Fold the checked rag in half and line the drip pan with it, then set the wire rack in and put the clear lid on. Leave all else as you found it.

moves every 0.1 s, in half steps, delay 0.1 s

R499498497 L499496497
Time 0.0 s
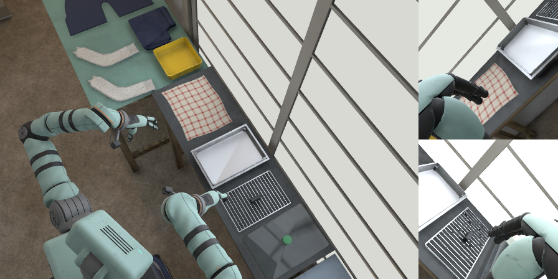C564 R499770327500600500587500550081t513490603i518589604m503589605e515717249 L442776392501600499413500450081t513510603i518411604m503410605e355764385

hold
R498498499503504503500
R496498500507510508500
R494500504512518512500
R492500507517524516500e503506503
R491502509520530520500e503506503
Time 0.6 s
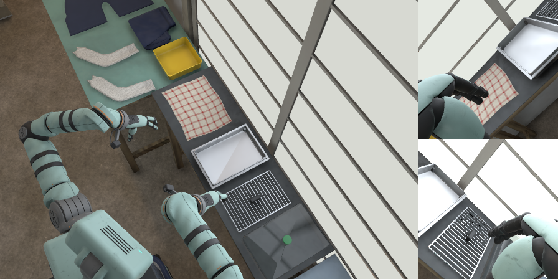C564 R497770328493600507591504541081t513490603i518589604m503589605e515719250 L442776392501600499413500450081t513510603i518411604m503410605e355764385

R491502511522538525500e506512505
R490502513525544531500e508514506
R489502515528552535500e508516506
R489502515529558537500e510518507
R491502516529564542500e510522507
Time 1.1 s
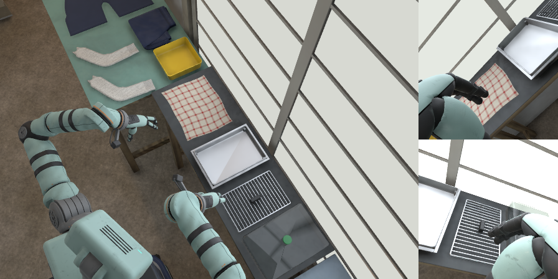C564 R494771333477592532597522509081t513490603i518589604m503589605e517721251 L442776392501600499413500450081t513510603i518411604m503410605e355764385

R493500515530570546500e510522507
R494504513526576549500e512526508
R495502511525580551500e509522509
R496506509524586555500e512526508
R498508505520590557500e512528508
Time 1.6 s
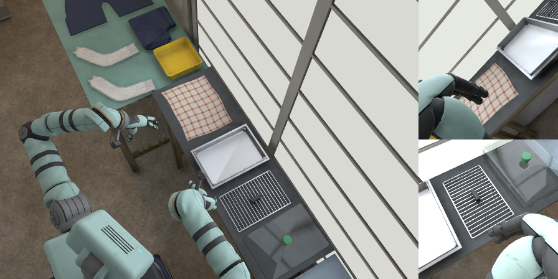C564 R493771340478566571566564460081t513490603i518589604m503589605e520727252 L442776392501600499413500450081t513510603i518411604m503410605e355765385

R497510501515592559500e510526507
R496510498510594560500e510528507
R495512496506594560500e510528507
R492514494503594561500e510530507
R486512492499592561500e508526506
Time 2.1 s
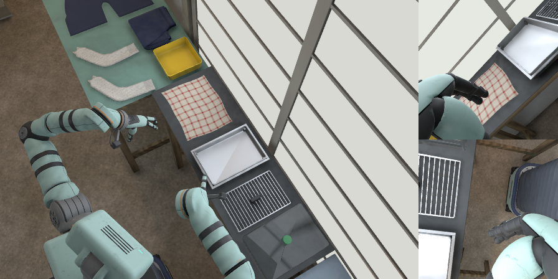C564 R494775341522555581467582453081t513490603i518589604m503589605e523735254 L442776392500600499413500450081t513510603i518411604m503410605e355765385

R483512488492590560500e508528506
R482510487489588559500e508528506
R478510490487582558500e507528503
R477508492486578555500e507526503
R475502491483572552500e505522502
